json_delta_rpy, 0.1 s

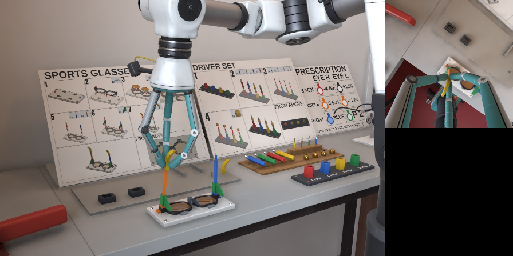R 364 219 117, 9 5 -100, 7 -100 -4, 6, tips 0 -8 199, 8 4 199, -10 6 199. Camera -278 584 369, 81 -54 -24, -55 -83 0

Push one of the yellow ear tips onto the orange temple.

{"arm": {"position": {"x": 2.1, "y": 1.1, "z": -0.8}, "rotation": {"roll": -0.9, "pitch": 1.3, "yaw": -0.5}, "grip": 0.00, "thumb": {"thumb_x": 0.0, "thumb_y": 3.7, "thumb_z": -1.3}, "index": {"index_x": -5.8, "index_y": -3.0, "index_z": -2.9}, "middle": {"middle_x": 4.9, "middle_y": -3.0, "middle_z": -2.8}}}
